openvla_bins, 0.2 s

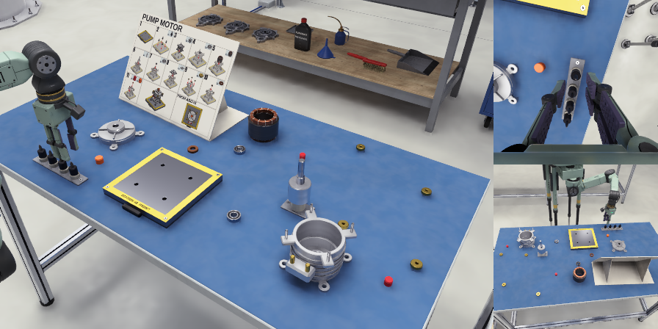R -462 -42 1201, 0 79 61, -43 55 -72, 34. Base. Camera 796, 0 -79 -61

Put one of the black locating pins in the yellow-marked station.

127 129 128 128 128 128 70 128 128 128
